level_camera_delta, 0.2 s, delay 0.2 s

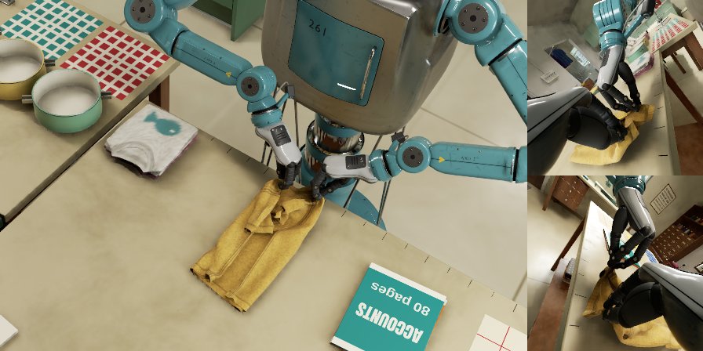R 173 1340 1099, 7 99 -13, 49 -15 -86, 0, tips 14 38 125, 21 51 126, 3 50 125. L 247 1314 1057, -32 95 1, 95 32 -1, 0, tips 12 -45 123, 21 -46 124, 1 -50 126. Base. Camera 2166, 7 77 64, 100 -9 0

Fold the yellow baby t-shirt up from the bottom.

R478483508505474503500t505536482i497477489m502490494 L495500499500497482500t506471485i497520489m504513493 B500500500
